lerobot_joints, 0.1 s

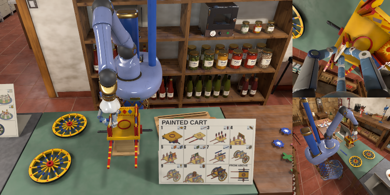R joints 30 29 28 110 -23 45 -79, 489 -68 199, 1 -5 -100, 0 100 -5, 19, tips 0 -21 146, 13 8 146, -13 8 146. Torso joints 595. Base. Camera 1283 94 937, -80 1 -60, 2 100 -2
{"j1.pos": 29.8, "j2.pos": 28.8, "j3.pos": 27.8, "j4.pos": 110.5, "j5.pos": -23.0, "j6.pos": 45.1, "j7.pos": -78.7, "grip.pos": 13, "thumb_x.pos": 0.0, "thumb_y.pos": -21.1, "thumb_z.pos": 146.5, "index_x.pos": 13.0, "index_y.pos": 8.3, "index_z.pos": 145.8, "middle_x.pos": -13.2, "middle_y.pos": 8.4, "middle_z.pos": 145.8, "t1.pos": 594.5, "forward.pos": 0.0, "left.pos": 0.0, "turn_left.pos": 0.0}

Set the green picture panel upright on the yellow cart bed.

{"j1.pos": 29.9, "j2.pos": 28.7, "j3.pos": 27.9, "j4.pos": 110.5, "j5.pos": -22.9, "j6.pos": 45.2, "j7.pos": -78.7, "grip.pos": 18, "thumb_x.pos": 0.0, "thumb_y.pos": -20.8, "thumb_z.pos": 146.6, "index_x.pos": 17.3, "index_y.pos": 10.5, "index_z.pos": 146.0, "middle_x.pos": -17.0, "middle_y.pos": 10.6, "middle_z.pos": 146.0, "t1.pos": 594.6, "forward.pos": 0.0, "left.pos": 0.0, "turn_left.pos": 0.0}
